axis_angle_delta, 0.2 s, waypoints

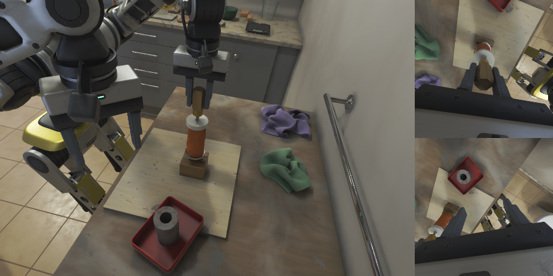R 387 -328 297, 0 0 -100, -67 -74 0, 76. L 456 -82 256, 0 0 -100, -99 -13 0, 31. Base. Camera 594 -552 572, -17 73 -66, 95 29 8

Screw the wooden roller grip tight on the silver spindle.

right position: -0.1 -0.1 0.0; rotation: -0.80 0.58 -0.19 0.3
left position: 0.0 0.1 0.0; gripper: 2.2
base: 0.0 0.0 0.0
